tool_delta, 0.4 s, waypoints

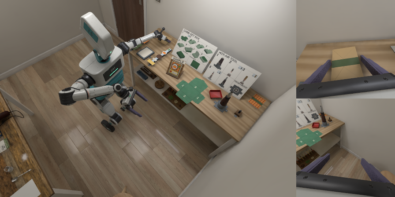R -45 1087 581, 68 70 -21, -30 0 -96, 128. L 207 1347 1672, 47 71 53, 75 0 -66, 122. Base. Camera 1365, -1 85 52, 100 1 0

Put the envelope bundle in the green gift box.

L499499500500501500491 B500500500
